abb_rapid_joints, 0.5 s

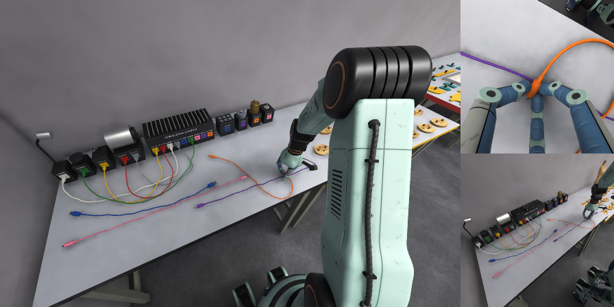R joints 28 30 110 8 32 -121, 393 -221 25, 1 0 -100, 5 100 0, 12, tips 0 -18 148, 10 6 147, -11 6 147. Torso joints 255. Base. Camera 47 181 681, 62 -24 -75, -37 -93 0
MoveAbsJ [27.9,30.4,109.7,8.2,32.1,-121.5], vmax, fine, tool0;
g_MoveTo 11.8;
Set_thumb [0.0,-17.9,147.5];
Set_index [10.0,6.0,147.2];
Set_middle [-10.7,5.9,146.6];
Set_torso [254.9];
Set_base [0.0,0.0,0.0];

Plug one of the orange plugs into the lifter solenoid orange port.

MoveAbsJ [27.9,30.6,109.7,8.2,31.9,-121.5], vmax, fine, tool0;
g_MoveTo 0.0;
Set_thumb [0.0,-6.9,141.5];
Set_index [8.8,2.3,146.1];
Set_middle [-9.7,1.9,144.6];
Set_base [0.1,0.2,0.0];
